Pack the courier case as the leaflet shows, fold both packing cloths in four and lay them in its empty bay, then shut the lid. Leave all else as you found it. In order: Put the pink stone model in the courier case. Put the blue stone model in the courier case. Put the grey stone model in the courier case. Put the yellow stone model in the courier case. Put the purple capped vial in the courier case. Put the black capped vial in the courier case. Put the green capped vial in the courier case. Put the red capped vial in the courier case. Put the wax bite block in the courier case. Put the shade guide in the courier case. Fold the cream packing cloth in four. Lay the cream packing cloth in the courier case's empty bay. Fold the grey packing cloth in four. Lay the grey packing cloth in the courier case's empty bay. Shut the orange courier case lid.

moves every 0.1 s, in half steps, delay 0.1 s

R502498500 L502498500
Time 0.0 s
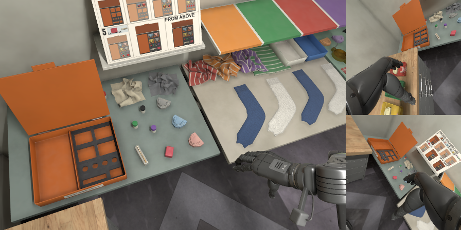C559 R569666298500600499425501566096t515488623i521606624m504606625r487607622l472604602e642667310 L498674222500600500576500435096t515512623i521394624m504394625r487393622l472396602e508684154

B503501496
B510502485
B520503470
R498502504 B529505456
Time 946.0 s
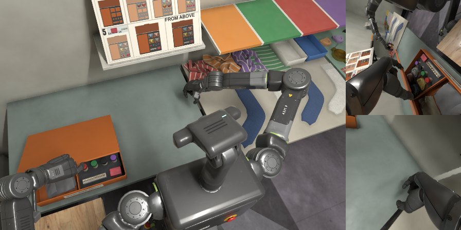C559 R540750424504599490429510570025t514519624i515574625m506544574r490540566l479539559e627674393 L423718320483587546406501465053t513501625i516411626m506455563r490457556l478458551e428698225

L505534484496500500500
L505534486t499493501
L505534488496500500500
L505534488
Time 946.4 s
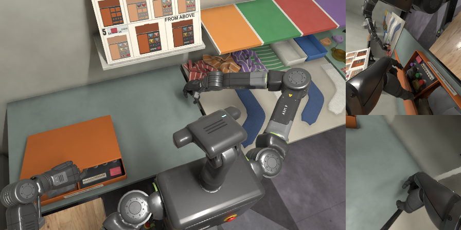C559 R539750424504599490429510570025t514519624i515574625m506544574r490540566l479539559e627674393 L424726316484588544406500465053t514502625i516411626m506455563r490457556l478458551e432699221

L503536488496502500500
L503536488
L501534488496500498500
L501534490
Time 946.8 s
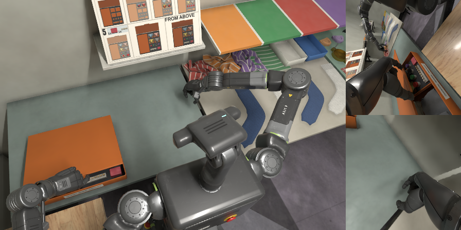C559 R539750424504599490429510570025t514519624i515574625m506544574r490540566l479539559e627674393 L425734313485589543406500465053t514502625i516412626m506455563r490457556l478458551e435699219

L501536492496500500500t500492501
L498536494
L498536494496500500500i500513500e504508496
L498534496e502504498
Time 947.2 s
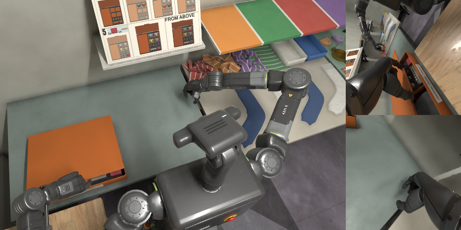C559 R540750424504599490429509570025t514519624i515574625m506544574r490540566l479539559e627674393 L426742311485590540406500465053t515502625i516411626m506455563r490457556l478458551e437699217

L498532498498500500500i500514500e500500500
L498528498498500500500
L498526498498500500500
L498522500498500500500
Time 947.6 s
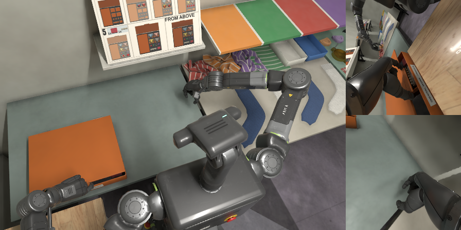C559 R540750424504599490429510570025t514519624i515574625m506544574r490540566l479539559e627674393 L426748310486591539406500465053t515502625i516412626m506455563r490457556l478458551e438700217

L498520500498500500500
L496516500498500500500
L496512502
L496506502t501492502
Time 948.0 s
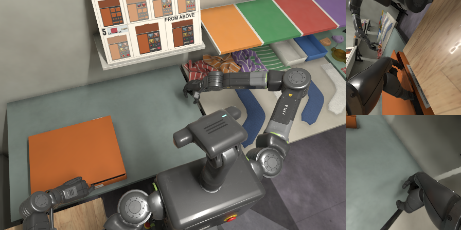C559 R540750424504599490429510570025t514519624i515574625m506544574r490540566l479539559e627674393 L426753310486592538406500465053t515502625i516411626m506455563r490457556l478458551e437699217

L496502502
hold
Lt500492501
hold
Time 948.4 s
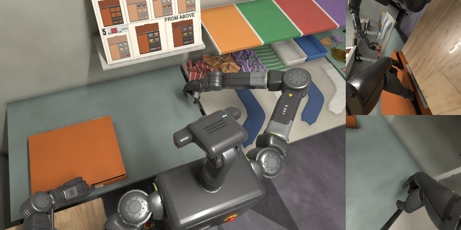C559 R540750424504599490429509570025t514519624i515574625m506544574r490540566l479539559e627674393 L426753310486592538406500465053t515502626i516411626m506455563r490457556l478458551e437699217

L496502502
L496506500
L496508500498500500500
L496508502
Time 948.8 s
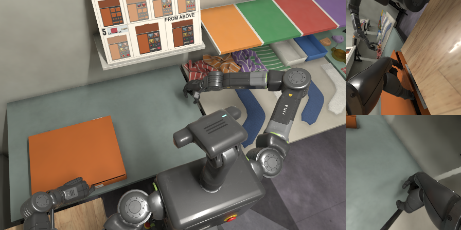C559 R540750424504599490429510570025t514519624i515574625m506544574r490540566l479539559e627674393 L426754309486592538406500465053t515501626i516411626m506455563r490457556l478458551e437699217

L496508502
L496508502
L496506502
L496504502t500493501
